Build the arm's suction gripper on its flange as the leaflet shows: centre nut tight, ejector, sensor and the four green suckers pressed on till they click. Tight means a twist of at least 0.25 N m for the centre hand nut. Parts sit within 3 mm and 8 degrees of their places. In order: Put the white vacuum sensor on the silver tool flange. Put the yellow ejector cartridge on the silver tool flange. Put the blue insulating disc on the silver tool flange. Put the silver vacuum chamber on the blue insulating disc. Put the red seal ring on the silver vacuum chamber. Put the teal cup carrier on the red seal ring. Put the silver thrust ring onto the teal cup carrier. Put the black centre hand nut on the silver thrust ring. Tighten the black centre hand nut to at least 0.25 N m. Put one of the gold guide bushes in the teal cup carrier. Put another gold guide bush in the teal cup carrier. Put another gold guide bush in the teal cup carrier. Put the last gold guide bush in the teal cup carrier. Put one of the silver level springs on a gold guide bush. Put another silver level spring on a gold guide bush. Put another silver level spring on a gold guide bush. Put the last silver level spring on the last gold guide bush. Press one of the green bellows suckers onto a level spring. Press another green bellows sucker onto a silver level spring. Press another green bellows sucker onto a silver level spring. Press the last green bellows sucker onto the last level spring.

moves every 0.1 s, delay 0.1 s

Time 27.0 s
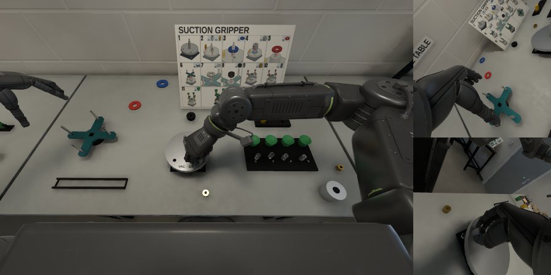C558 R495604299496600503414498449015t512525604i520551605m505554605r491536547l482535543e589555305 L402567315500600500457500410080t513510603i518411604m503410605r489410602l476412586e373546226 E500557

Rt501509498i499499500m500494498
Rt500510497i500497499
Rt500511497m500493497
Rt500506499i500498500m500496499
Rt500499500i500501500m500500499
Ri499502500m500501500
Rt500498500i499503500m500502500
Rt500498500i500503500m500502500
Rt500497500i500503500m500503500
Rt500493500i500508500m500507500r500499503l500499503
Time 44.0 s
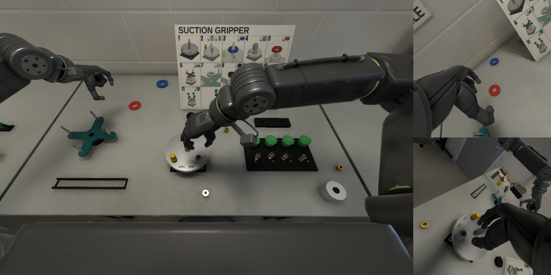C558 R501586303498600504400498500028t512519605i520559605m505559605r492534551l482533547e602539297 L420586355516599502496502400038t513495596i513426597m505464562r492466556l482467550e378550267 E500557

R559489518499520499500 L528527557501481492500e529512552
R550491516499517500500r500500502l500500501 L528527557501481492500e534514552
R543492513499514500500l500500502 L527528557501481493500e538515550
R539492511499513499500r500500502 L527528557502481493500e543517549
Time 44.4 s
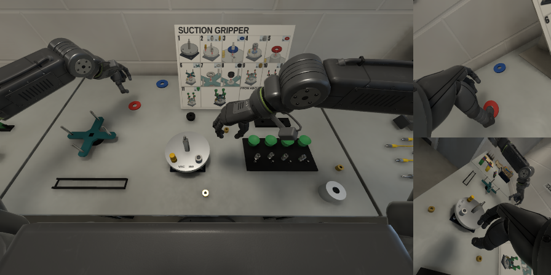C558 R519583309499600503402498522028t512519605i520559605m505559605r492534553l482533548e616540282 L429595374524597506516502401038t513495596i513426597m505464562r492466556l482467550e387554284 E500557

R538492509500512499500 L527527557502481494500e548516547
R538493507500512500500 L528527556501482494500e554515545
R539493505500512500500 L528527556501483494500
R541492504499513500500 L526526554502484494500
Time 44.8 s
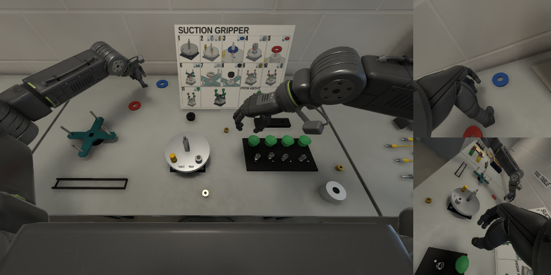C558 R532580312499600503406498535028t512519605i520559605m505559605r492534555l482533550e623541271 L438604393530595511536500407038t513496596i513426597m505464562r492466556l482467550e404559299 E500557

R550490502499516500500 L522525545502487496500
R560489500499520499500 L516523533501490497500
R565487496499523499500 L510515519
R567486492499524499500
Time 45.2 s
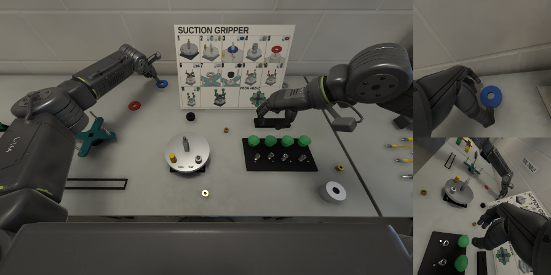C558 R548577313499600502415498552028t512519605i520559605m505559605r492534555l482533550e628544254 L444613407533593515548498412038t513496596i513426597m505464562r492466556l482467550e421563307 E500557

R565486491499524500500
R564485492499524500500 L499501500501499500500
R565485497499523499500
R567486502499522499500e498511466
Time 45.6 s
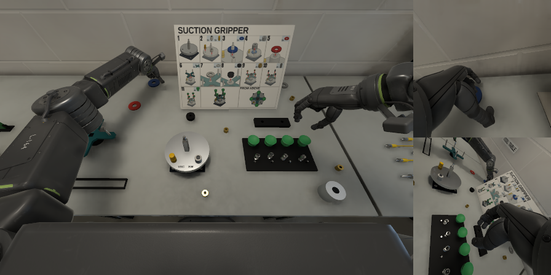C558 R570573311499600501431499573028t512519605i520559605m505559605r492534555l482533550e630547235 L445614409533593517549498413038t513496596i513426597m505464562r492466556l482467550e423563308 E500557

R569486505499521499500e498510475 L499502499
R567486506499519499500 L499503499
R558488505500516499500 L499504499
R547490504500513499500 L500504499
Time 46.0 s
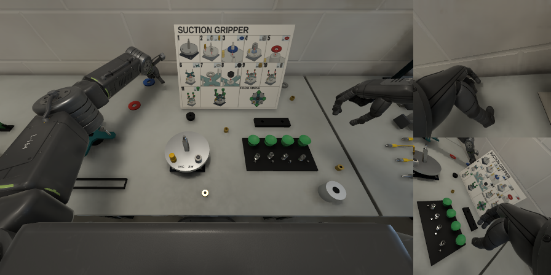C558 R592568313500600501450499586028t512519605i520559605m505559605r492534555l482533550e630550228 L445614409533593517549498413038t513496596i513426597m505464562r492466556l482467550e424564308 E500557

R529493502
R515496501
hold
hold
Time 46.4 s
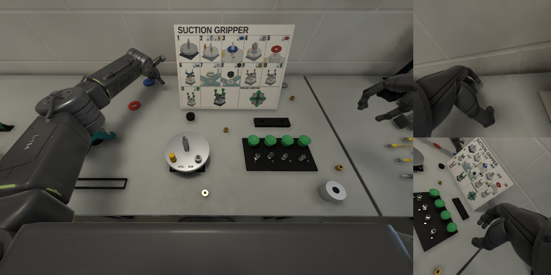C558 R601566314500600501457500590028t512519605i520559605m505559605r492534555l482533550e629550227 L445615410533593517549498413038t513496596i513426597m505464562r492466556l482467550e424564308 E500557

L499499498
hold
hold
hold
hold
